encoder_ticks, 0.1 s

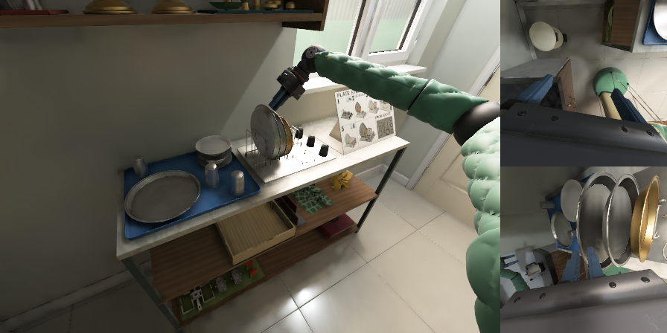R joints 91 52 -81 86 -54 78 15, 860 -262 278, -5 67 -74, 29 -70 -65, 15. L joints 92 97 -68 132 -74 107 -143, 444 529 309, 0 0 -100, 0 -100 0, 110. Torso joints 639. Base. Camera 145 -16 571, 77 -17 -62, -21 -98 0
3080,2640,1123,3025,1437,2936,2215,15,3093,3155,1272,3548,1204,3269,421,110,639,0,0,2048

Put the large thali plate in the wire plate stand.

3117,2657,1110,3070,1399,2976,2248,15,3093,3156,1272,3548,1204,3269,420,110,639,0,0,2048
